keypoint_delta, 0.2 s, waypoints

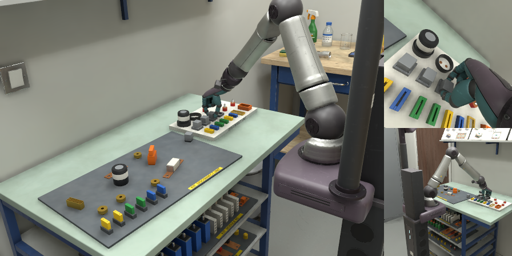R 57 611 1470, -1 100 1, -80 -1 59, 9, tips 14 31 123, 15 65 125, 7 45 63, -10 43 56, -22 42 51. Base. Camera 654, -2 41 91, 100 4 0

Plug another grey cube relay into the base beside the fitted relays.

R498503501495499504510499493t500499500i500499500m500500500r500500500l500499500 B500500500
